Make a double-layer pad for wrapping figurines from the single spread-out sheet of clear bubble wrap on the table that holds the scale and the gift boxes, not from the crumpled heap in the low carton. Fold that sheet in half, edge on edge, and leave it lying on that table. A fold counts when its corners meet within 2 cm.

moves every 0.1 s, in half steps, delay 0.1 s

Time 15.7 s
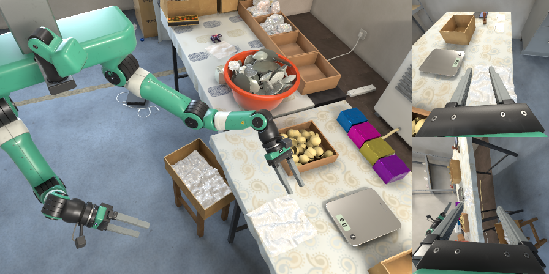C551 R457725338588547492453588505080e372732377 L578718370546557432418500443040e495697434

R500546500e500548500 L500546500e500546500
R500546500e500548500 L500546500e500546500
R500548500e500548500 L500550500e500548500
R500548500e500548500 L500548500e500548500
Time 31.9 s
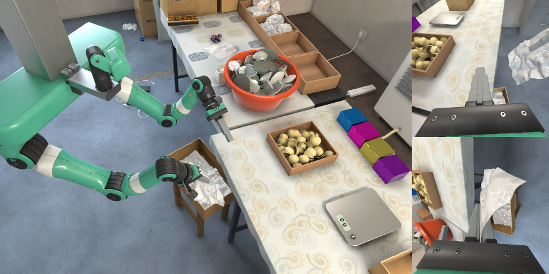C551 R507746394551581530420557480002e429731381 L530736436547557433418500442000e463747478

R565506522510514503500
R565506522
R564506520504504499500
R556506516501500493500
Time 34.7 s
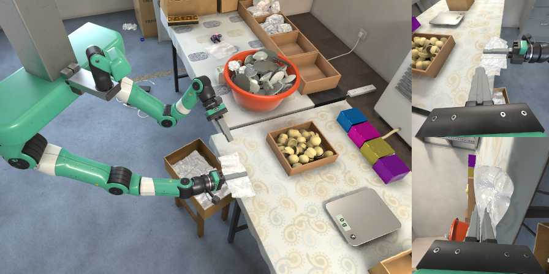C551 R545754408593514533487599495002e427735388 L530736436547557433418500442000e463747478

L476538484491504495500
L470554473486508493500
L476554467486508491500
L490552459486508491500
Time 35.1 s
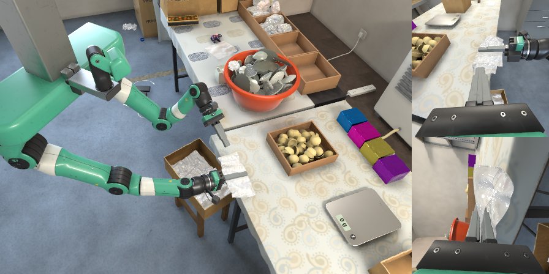C551 R545754408593514533487599495002e427734388 L526743432547552429417500445000e457752478

L502546452489506494500
L515538447491504495500
L523530444494502496500
L529524443
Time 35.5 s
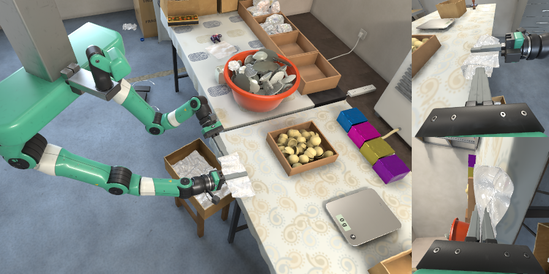C551 R545754408593514533487599495002e427735388 L527751424546545424415499448000e449757476

L530518445
L523514461
L513512480
R498500501 L506512493
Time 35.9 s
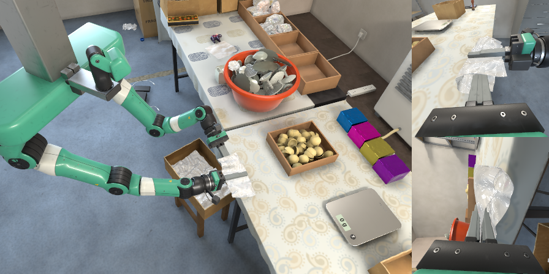C551 R545754408593514533487599495002e427735388 L532755415547544423415500448000e451756472

L503512497
hold
hold
hold
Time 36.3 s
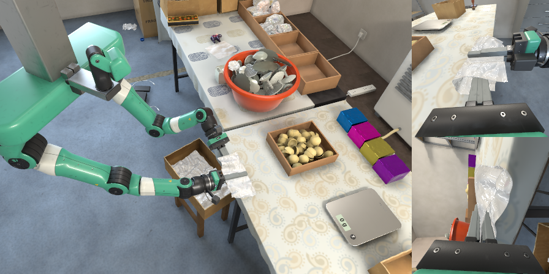C551 R545754408593514533487599495002e427735388 L533756414547543423415500448000e451756471

L498504501
R500500500500500500514
R497496499500500500509
hold
R495496498
R488500496500502500500
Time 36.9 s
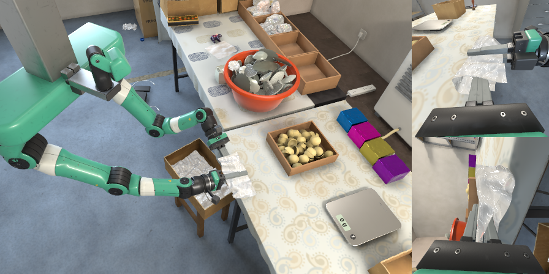C551 R545754408593514533487599495011e427735388 L533756414547543423415500448000e451756472

R475500493500510500500
R471498492500514500500
hold
hold
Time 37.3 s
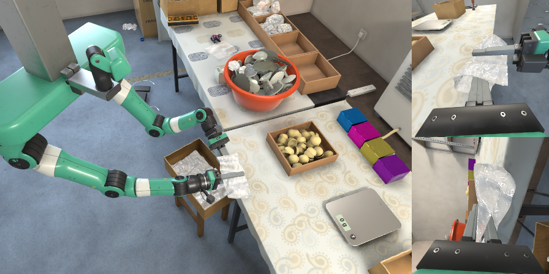C551 R541753407595514528487599496011e422741389 L533756414547543423415500448000e451756472

hold
R499500498500500500494
R497500499500500500494
R499500498500500500494
hold
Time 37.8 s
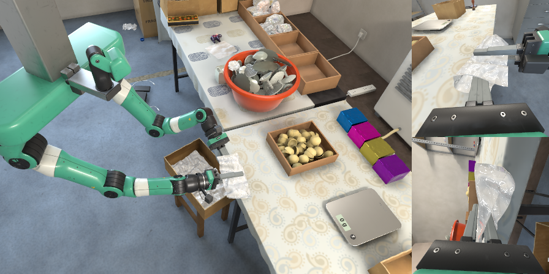C551 R541753407595514527487599496005e421743389 L533756414547543423415500448000e451756472

R500500500
hold
hold
hold
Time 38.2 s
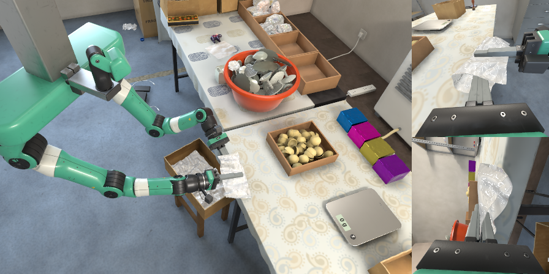C551 R541753407595514527487599496002e421743389 L533756414547543423415500448000e451756472

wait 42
R505504502500498500500
R515506505500492500500
R524508506500488500500
R527506504500486500500
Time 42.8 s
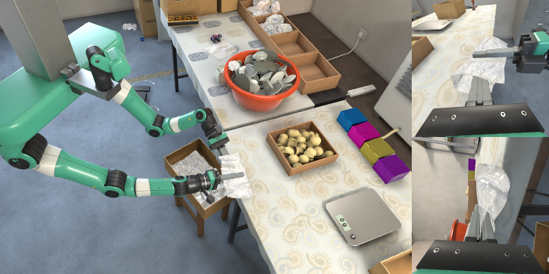C551 R542754407595514529487599496002e422741389 L533756414547543423415500448000e451756472

R522504502500490500500
hold
hold
hold
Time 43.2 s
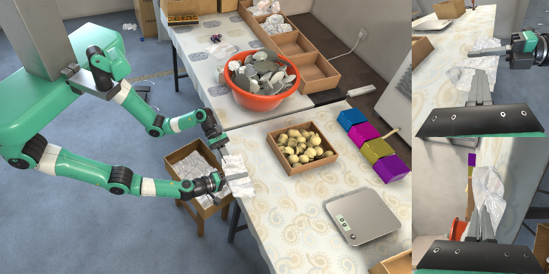C551 R546755408593514535487599495002e429732387 L533756414547543423415500448000e451756472

hold
hold
hold
R500502500
R500504500 L498502501
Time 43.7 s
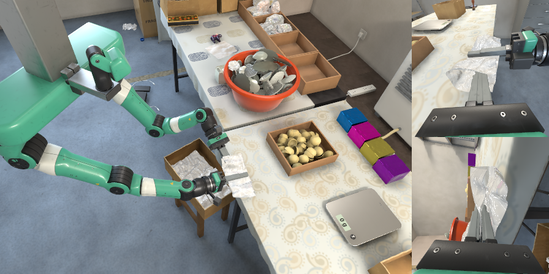C551 R546755408593514535487599495002e429732387 L533756414547543423415500448000e451756472

L497494503
L492486512
L479472539503500501500
L466462567506500504500
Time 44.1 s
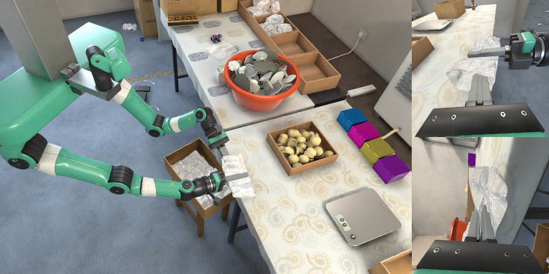C551 R546755408593514535487599495002e429732387 L532755415547544423415500448000e451756472

R498504501 L466450582509502505500
L478440575511504506500
L508432546514510507500
L535430512514514507500
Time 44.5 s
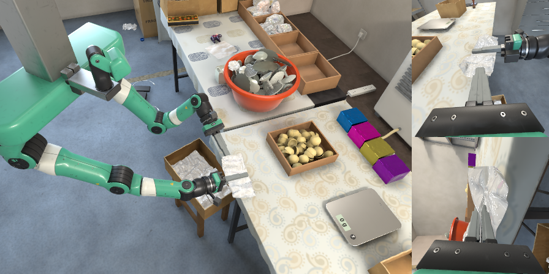C551 R546755408593513535488599495002e429732387 L527747427545548425414500448000e453755477

L559444474511518506500
L571462446508520503500
L570486427505518502500
L566502418505518502500
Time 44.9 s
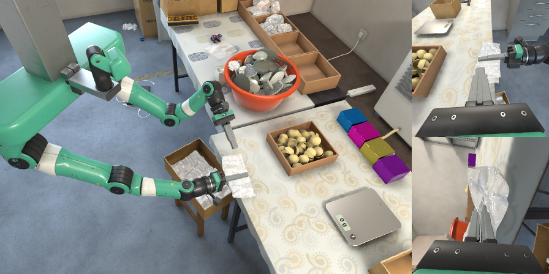C551 R546755408593513534488599495002e429732387 L536736426536555424410500457000e468741475

L558522414504514500500
L555538416502512499500
L546558421502508499500
L535572432500506500500
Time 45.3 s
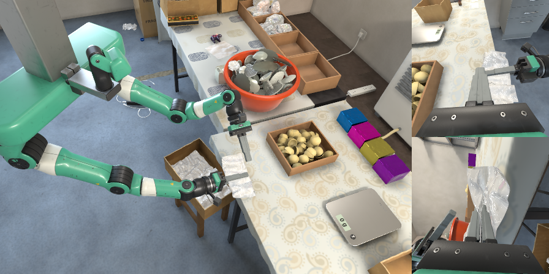C551 R546755408593513534488599495002e429732387 L547739411527557422406499467000e477728468

L521584455
L509586479
L502564495
L501534502
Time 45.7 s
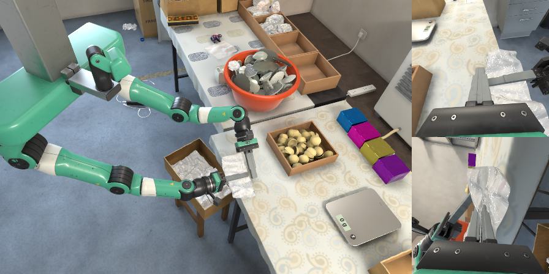C551 R546755408593513535488599495002e429732387 L552752402524557421404499470000e479722464

hold
L500498500
L500474500
L499452496
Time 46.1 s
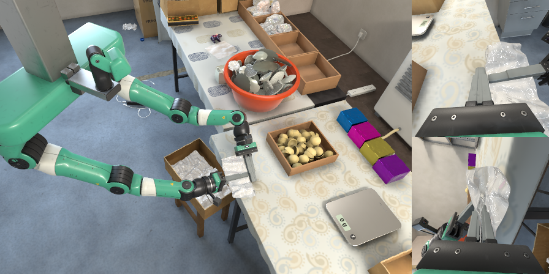C551 R546755408593513535488599495002e429732387 L552756402524557422405499470000e478723464

L502458478502490499500
L503484458502482499500
L500524461500484500500
L500550478
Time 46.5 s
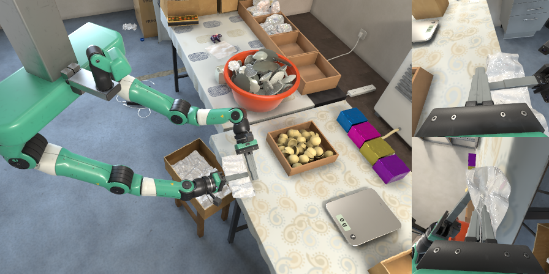C551 R546755408593513534488599495002e429732387 L553750398528558424406500465000e477724461

L500548496
hold
hold
L498502501
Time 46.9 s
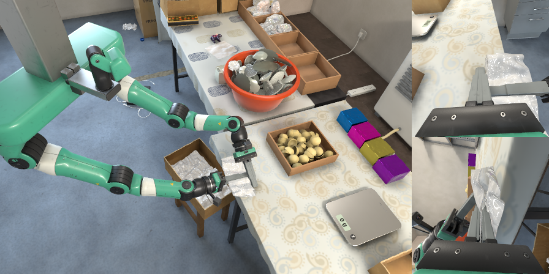C551 R546755408593513534488599495002e429732387 L553756396531557424408500462000e476726460

L498480501
L497456497
L502456478500494500500
L503480460500490500500
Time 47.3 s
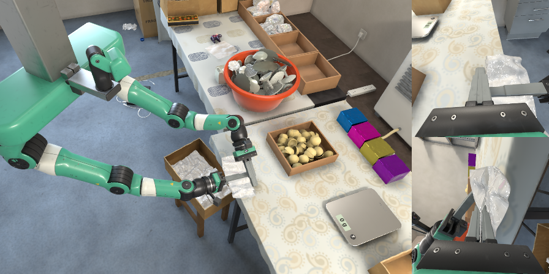C551 R546755408593513535488599495002e429732387 L553753396531557424408500462000e476726460

L502520462500490500500
L503548480
L500544496
L500524500
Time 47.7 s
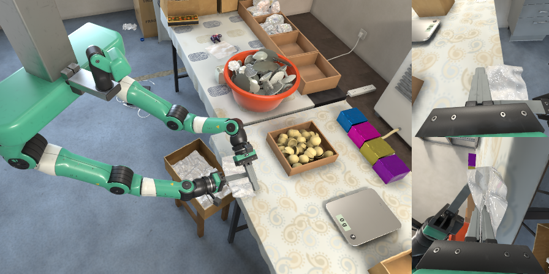C551 R546755408593513535488599495002e429732387 L553754390535558426410500457000e475726456

hold
L498504501
L496480501
L498456501
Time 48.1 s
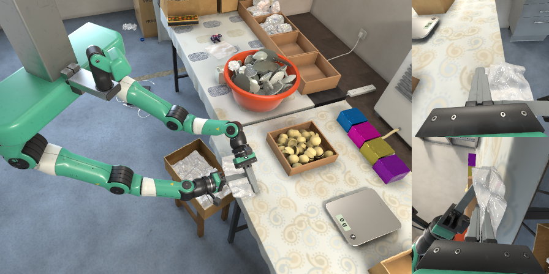C551 R546755408593513535488599495002e429732387 L554756390535557426410500457000e475726456

L500454500
hold
hold
L498500501
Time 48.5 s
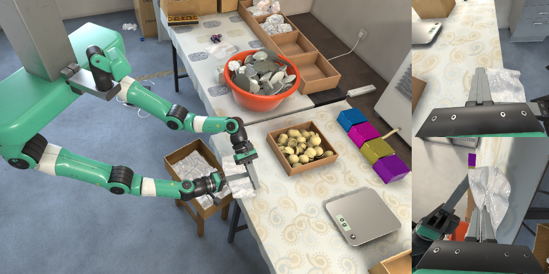C551 R546755408593513535488599495002e429732387 L554750390535557426410500457000e476725456

hold
L498498501
L497486499
L494474496
L484474491500496500500
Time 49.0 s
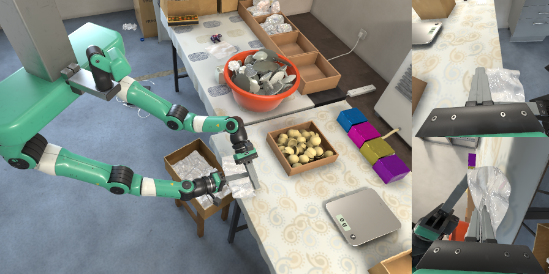C551 R546755408593513535488599495002e429732387 L553749390535557426410500457000e476725456

L472490490500494500500
L477540490500494500500
L487580494
L498574501
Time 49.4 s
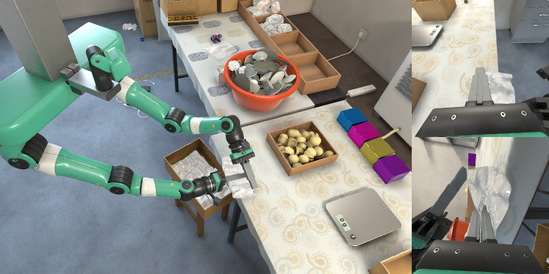C551 R546755408593513535488599495002e429732387 L550748388538557427411500454000e473729454

L499540503
hold
L499506503
L499476503
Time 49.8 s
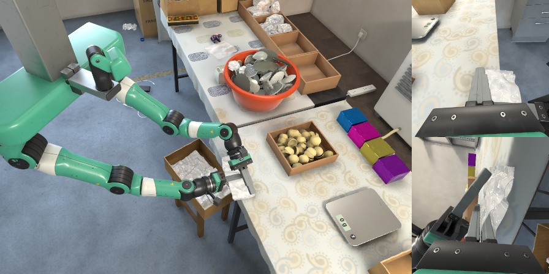C551 R546755408593513535488599495002e429732387 L550756388538556427411500454000e471732455

L497448508
L494446524
L493480542
L493532537
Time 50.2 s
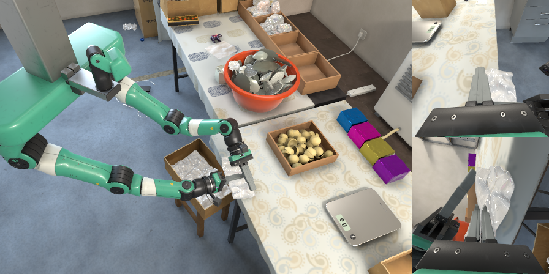C551 R546755408593513535488599495002e429732387 L549749389538557427411500454000e472731455

L496562521
L497556508
hold
hold
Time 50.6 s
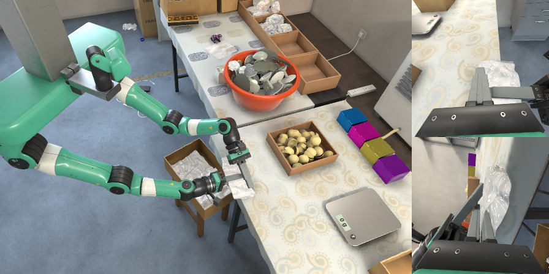C551 R546755408593513535488599495002e429732387 L549756394538557427411500454000e470735458

L498508501
L498482501
L496450501
L495422515
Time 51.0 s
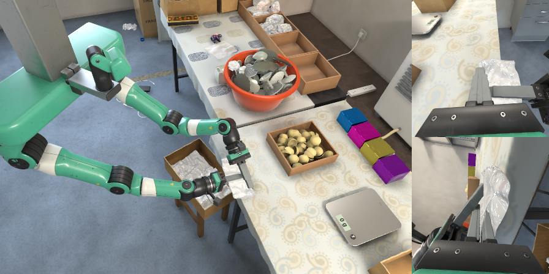C551 R546755408593513535488599495002e429732387 L549755394538557427411500454000e470735459

L494418533
L491432558
L487450574
L484466584
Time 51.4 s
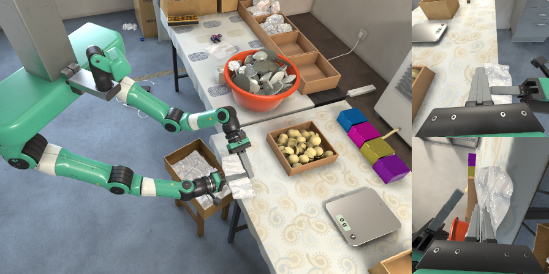C551 R546755408593513535488599495002e429732387 L548742399538557427411500454000e472733460

L484478584
L489488558
L492496529
L497502508
